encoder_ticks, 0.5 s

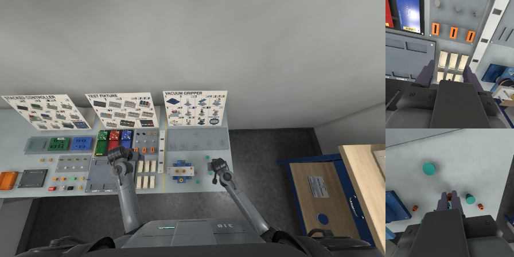R joints -22 10 -25 95 2 -70 24, 236 -144 38, 0 0 -100, 0 -100 0, 12. L joints -18 -7 21 110 -1 -91 -21, 299 349 155, 0 0 -100, 0 -100 0, 71. Torso joints 726. Base. Camera 212 -2 981, 31 -1 -95, -3 -100 0
1795,2158,1767,3125,2076,1248,2322,12,1842,1964,2287,3305,2039,1014,1804,71,726,0,0,2048

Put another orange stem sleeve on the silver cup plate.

1836,2230,1567,3288,2196,1088,2409,0,1842,1964,2287,3305,2039,1014,1804,71,726,0,0,2048
